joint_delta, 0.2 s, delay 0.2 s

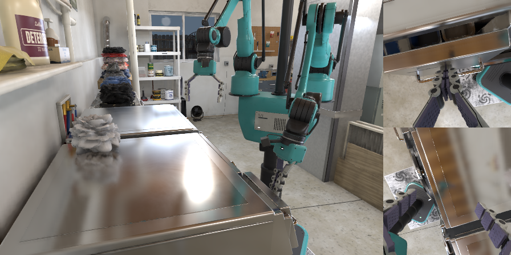R joints 3 15 133 3 80 -19, 503 -191 1193, 17 4 -98, 26 -97 0, 116. L joints 1 61 147 11 80 -47, 670 145 975, 18 -18 -97, -71 -71 0, 0. Torso joints 380. Camera 1401 271 1385, -83 -48 -28, -50 87 0

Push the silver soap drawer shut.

R500500500500500500501 L498504496501499502500
